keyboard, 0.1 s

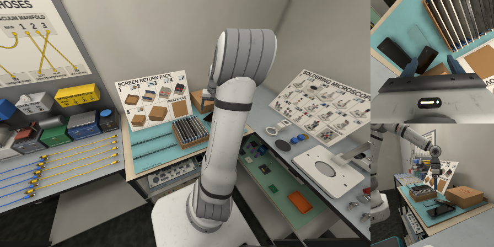R 147 481 581, -2 100 -1, -99 -2 12, 77. Base. Head -23 46. Camera 612, 0 72 69, 100 0 0

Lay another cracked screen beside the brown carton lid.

> d4 f1 w4 e4
